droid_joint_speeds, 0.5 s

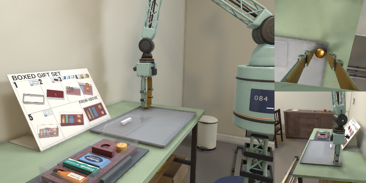R joints 72 49 121 1 10 16, 227 -617 49, 0 0 -100, -100 -2 0, 64. Torso joints 221. Base. Camera 1323 -53 328, -85 -49 -17, -50 87 -1

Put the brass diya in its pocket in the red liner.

[0.00, 0.01, 0.00, 0.00, -0.01, -0.02, 0.80, 0.000, 0.000, 0.000, 0.000]
